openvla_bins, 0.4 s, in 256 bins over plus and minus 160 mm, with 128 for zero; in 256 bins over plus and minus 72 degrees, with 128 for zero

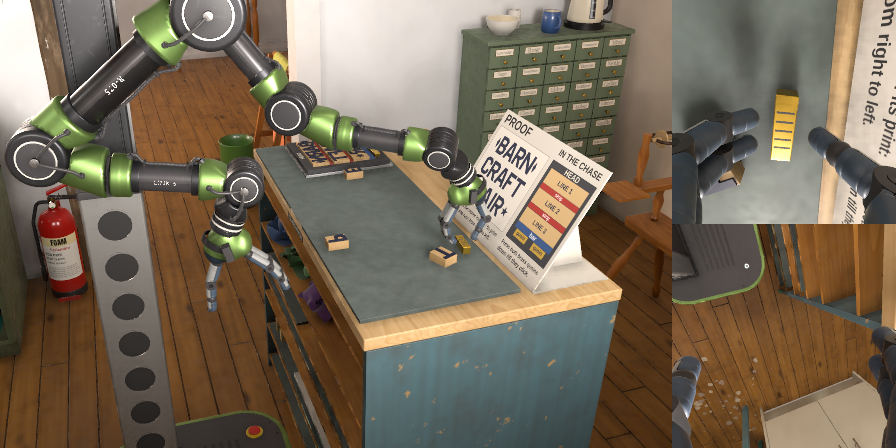R -171 132 1428, 27 83 49, 95 -32 2, 126, tips 0 -75 146, 12 74 147, -12 74 147. L 300 27 1733, 0 89 46, 98 -9 18, 38, tips 0 28 146, 12 -27 147, -12 -28 147. Base. Camera 876, -1 -89 -47

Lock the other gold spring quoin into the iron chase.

128 128 128 128 128 128 255 128 128 128 128 128 128 128 128 128 128 132 130 128 128 128 56 128 122 128 128 135 128 128 134 128 128 128 128
